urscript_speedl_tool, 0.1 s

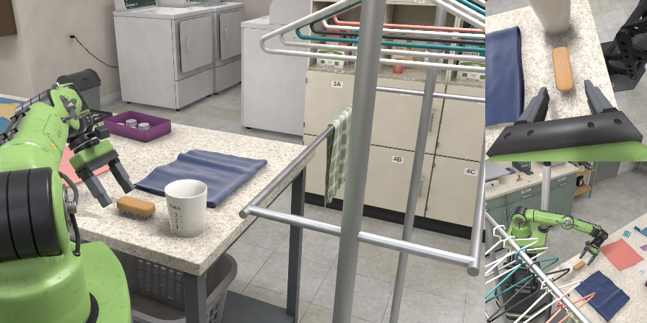R -292 507 999, 51 82 -26, -45 0 -89, 68. Camera 1411, 0 39 92, 100 0 0

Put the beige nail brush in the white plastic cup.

speedl(in_tool([-0.001, 0.003, 0.017, 0.00, 0.00, 0.00]), a=5)
rq_move(89)
